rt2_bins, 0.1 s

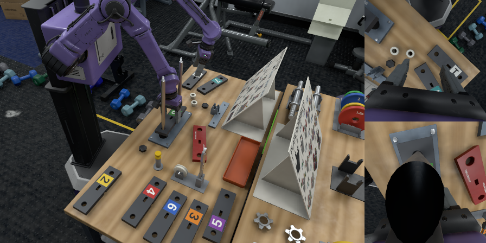R 454 -123 798, 9 -2 -100, 97 -24 9, 58. L 513 170 883, -24 -7 -97, -28 96 0, 73. Base. Camera 655 -990 1631, -12 71 -69, 98 21 5

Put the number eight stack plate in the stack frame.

0 128 128 127 128 128 128 126 128 128 128 128 128 128 56 128 128 128
